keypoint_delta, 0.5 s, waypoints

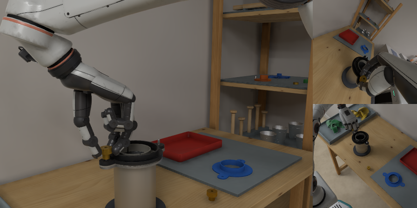R -111 216 654, 4 100 2, 80 -4 60, 18, tips 22 46 176, 34 86 178, 9 85 177, -14 57 90, -30 56 81. Base. Camera 404, 0 18 98, 100 0 0

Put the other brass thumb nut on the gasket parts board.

R506498499521499503463501502t502525492i498489496m500490496r500501492l500502494 B500500500
